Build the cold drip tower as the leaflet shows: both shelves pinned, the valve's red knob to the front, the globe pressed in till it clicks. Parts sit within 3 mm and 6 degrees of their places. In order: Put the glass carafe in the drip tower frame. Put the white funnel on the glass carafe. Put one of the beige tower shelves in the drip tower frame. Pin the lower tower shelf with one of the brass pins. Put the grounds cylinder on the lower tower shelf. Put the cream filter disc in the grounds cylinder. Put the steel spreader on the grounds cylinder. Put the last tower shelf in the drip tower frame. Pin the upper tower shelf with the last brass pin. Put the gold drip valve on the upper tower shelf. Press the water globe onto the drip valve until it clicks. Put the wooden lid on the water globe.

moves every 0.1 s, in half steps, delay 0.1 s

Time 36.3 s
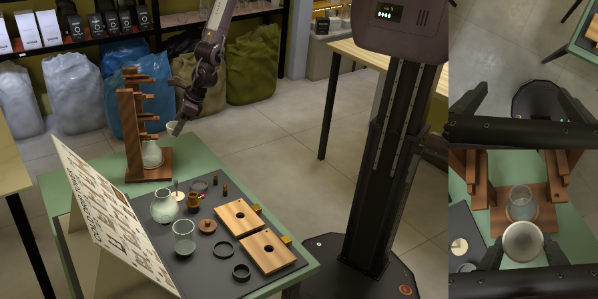C534 R460682549450587495491500600057e517554583 L628655434478594474423500564110e719593490

R476496498
R484496500
R490496500
R494496500
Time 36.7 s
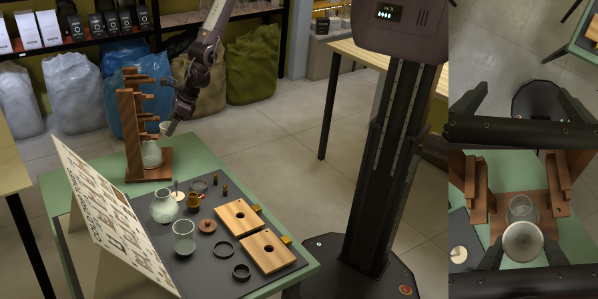C534 R455681549450587495491500600057e518557585 L628655434478594474423500564110e719593490

R498496500
hold
hold
R500498498
R496498498
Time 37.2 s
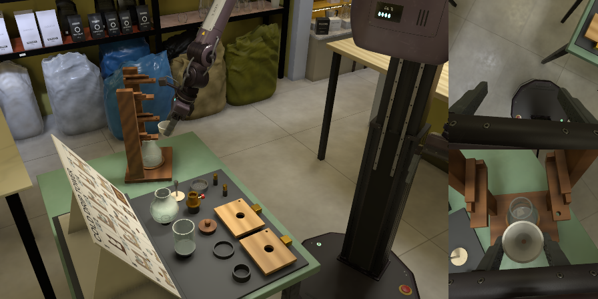C534 R454681549450587495491500600057e519558585 L628655434478594474423500564110e719593490

R490498498
R486498496
R482498496
R480498496
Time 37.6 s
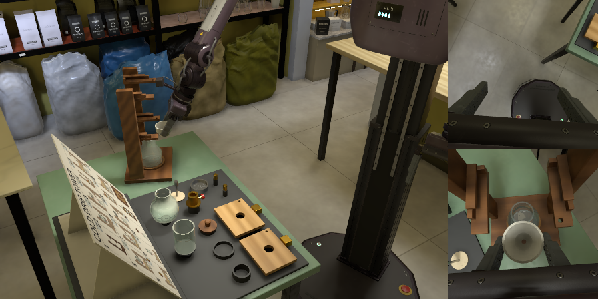C534 R451681548450587496491500600057e519561585 L628655434478594474423500564110e719593490

R480498496
R480498496
R478500498
R478502500
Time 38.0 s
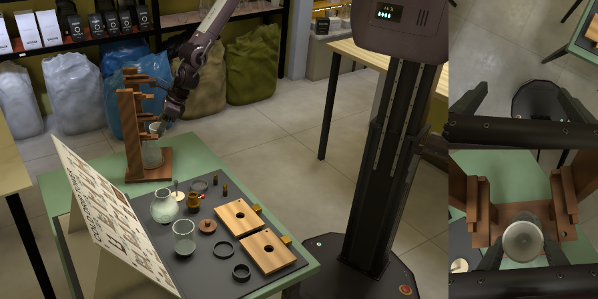C534 R446682547450587495491500600057e521566585 L628655434478594474423500564110e719593490

R478502498
R478500496
R482500498
R484500500
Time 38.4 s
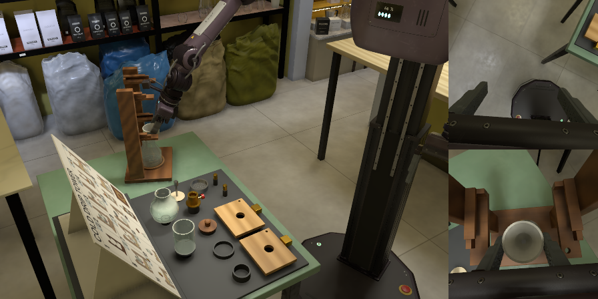C534 R441683547450587495491500600057e522571584 L628655434478594474423500564110e719593490

R490500500
R494496502
hold
hold
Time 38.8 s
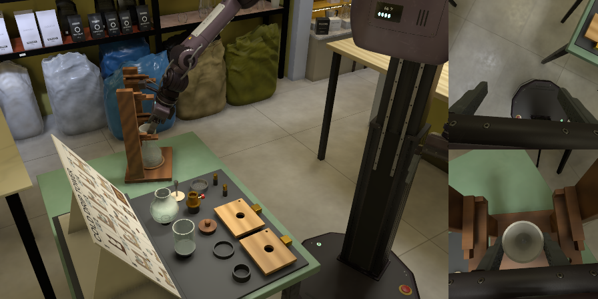C534 R438683547450587496491500600057e522574583 L628655434478594474423500564110e719593490

hold
R502498500
hold
R502500500
R502502500
R502504500
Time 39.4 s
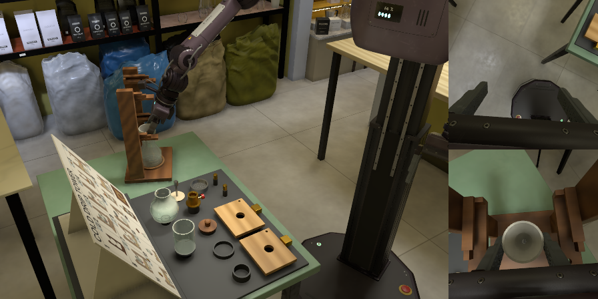C534 R438683547450587495491500600057e522574583 L628655434478594474423500564110e719593490

R502504500
R502502500
R502502500
R502504500
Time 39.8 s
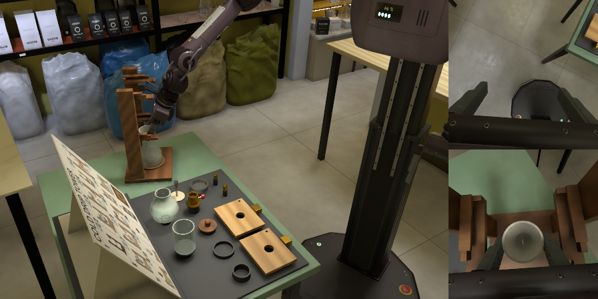C534 R438685547450587496491500600057e522576582 L628655434478594474423500564110e719593490

R502504500498500500500
R502504500
R502504500
R502504500
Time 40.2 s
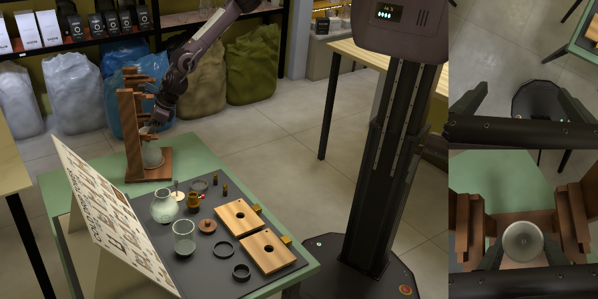C534 R438686547450587495491501600057e522577582 L628655434478594474423500564110e719593490

R502502500
R502502500
R502504500
R502504498
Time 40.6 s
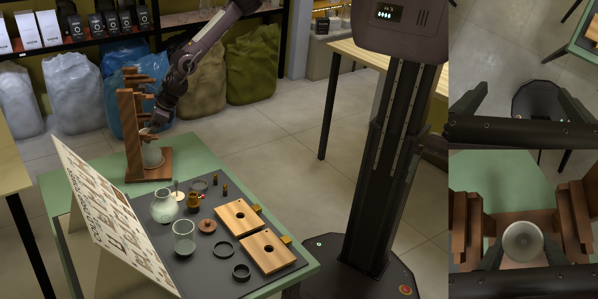C534 R438687547450587495491501600057e523578581 L628655434478594474423500564110e719593490

R504504498
R504502500
R504502502
R502498500
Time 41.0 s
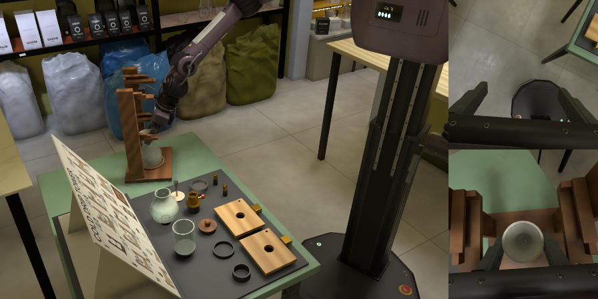C534 R438688547450586495491501600057e523580581 L628655434478594474423500564110e719593490

hold
R502498500
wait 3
R504498502500500500514
R504498502500500500504
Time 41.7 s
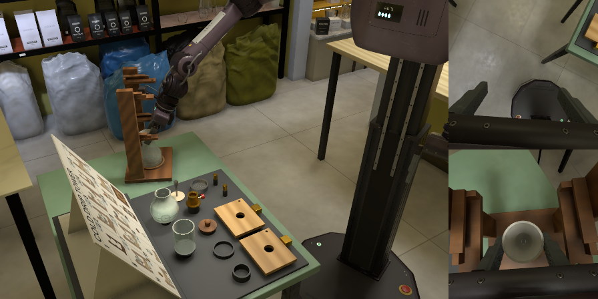C534 R438688546450587495491500600057e523580581 L628655434478594474423500564110e719593490

hold
hold
R504496500
R508494500
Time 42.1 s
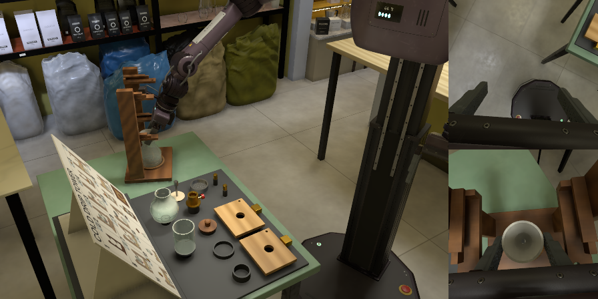C534 R438688547450587495491500600061e523580581 L628655434478594474423500564110e719593490

R512490500
R516488502
R520488504
R524490504
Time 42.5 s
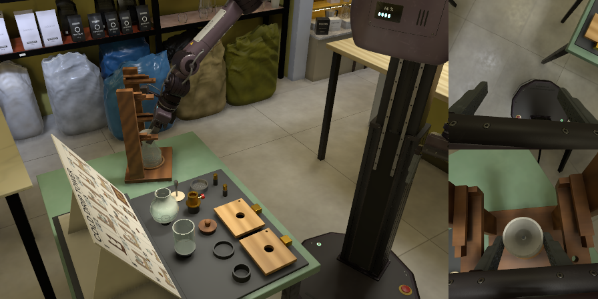C534 R440687547450587495491500600061e523577582 L628655434478594474423500564110e719593490

R528490504
R528490502
R528490500
R528490502
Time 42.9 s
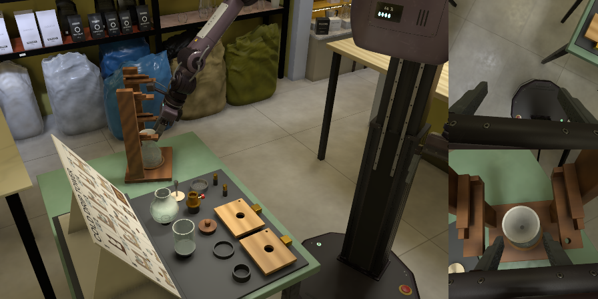C534 R445685548450587495491500600061e523572585 L628655434478594474423500564110e719593490

R526490502
R526490502
R524490502
R518494502
